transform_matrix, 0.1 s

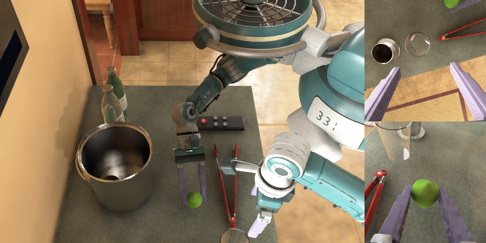R 343 -191 64, 49 64 -59, 80 -60 0, 40. L 350 -18 248, -2 -10 -99, -82 -57 7, 80. Camera 703 122 946, -46 -46 -76, -71 71 0
right matrix: 0.354 0.799 0.487 0.343 0.473 -0.602 0.643 -0.191 0.807 0.003 -0.591 0.064; gripper: 0.040
left matrix: 0.571 -0.821 -0.017 0.350 -0.818 -0.567 -0.101 -0.018 0.073 0.072 -0.995 0.248; gripper: 0.080

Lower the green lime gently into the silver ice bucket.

right matrix: 0.353 0.799 0.487 0.343 0.470 -0.601 0.646 -0.191 0.809 0.001 -0.588 0.080; gripper: 0.035
left matrix: 0.571 -0.821 -0.017 0.350 -0.817 -0.567 -0.101 -0.018 0.073 0.072 -0.995 0.248
